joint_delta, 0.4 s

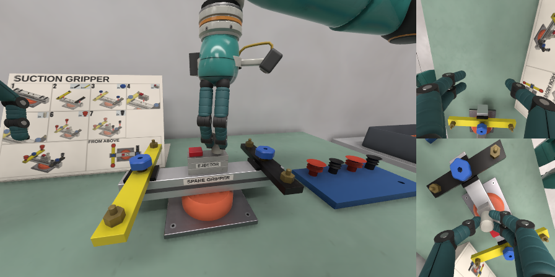R joints 83 58 -59 115 93 -97 -65, 399 -149 144, 0 0 -100, -77 64 0, 12, tips 0 -15 145, 12 14 147, -12 14 147. L joints 90 57 -67 96 -85 94 44, 484 173 157, 0 0 -100, 97 -25 0, 69, tips 0 44 145, 12 -43 147, -12 -43 147. Torso joints 481. Base. Head -24 20. Camera 193 -38 227, 86 -38 -34, -41 -91 0

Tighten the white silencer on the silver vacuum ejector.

R499503502504503501943488t500514494i500490496m500489496 L500500500501500500501501t500500500i500500500m500500500 B500500500
